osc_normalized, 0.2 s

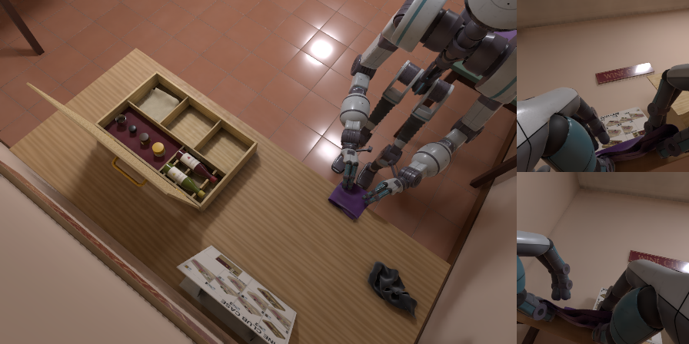R 592 -40 829, 82 40 -42, 46 -1 89, 1, tips 21 45 154, 30 67 156, 6 66 155. L 601 56 838, 79 -44 -42, -47 1 -88, 22, tips 22 -38 153, 30 -80 154, 6 -80 154. Base. Camera 1336 -141 2197, -37 -17 -91, -58 81 8

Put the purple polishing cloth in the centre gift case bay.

[0.000, 0.000, 0.000, 0.000, 0.000, 0.000, 0.99, -0.002, -0.002, -0.002, 0.001, 0.009, 0.002, 0.000, 0.006, -0.004, -0.003, 0.000, -0.011, 0.000, 0.000, 0.000, 0.70, 0.001, -0.013, 0.004, 0.000, 0.019, -0.001, 0.000, 0.018, 0.003, 0.000, 0.000, 0.000]
